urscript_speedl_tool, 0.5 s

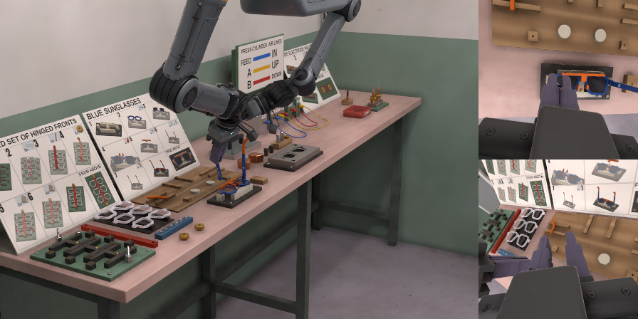R -55 566 2160, -88 44 -18, -6 27 96, 22. L -73 634 2044, -25 91 33, 60 -13 79, 5. Base. Camera 776, 0 30 95, 100 1 0

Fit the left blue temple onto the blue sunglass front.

speedl(in_tool([-0.005, 0.033, 0.005, -0.03, -0.03, 0.02]), a=5) # right
rq_move(195) # right
speedl(in_tool([-0.031, 0.016, 0.033, 0.28, 0.19, -0.10]), a=5) # left
rq_move(255) # left
set_base([0.000, 0.000, 0.000])
